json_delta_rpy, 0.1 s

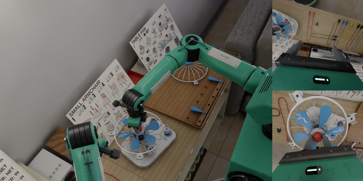R 573 22 206, 0 0 -100, 25 -97 0, 33. L 537 335 428, 0 0 -100, 0 100 0, 110. Base. Camera 140 598 1322, 37 -53 -76, -87 -47 -10

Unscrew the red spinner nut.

{"right": {"position": {"x": 0.0, "y": 0.0, "z": 1.0}, "grip": 0.00}}
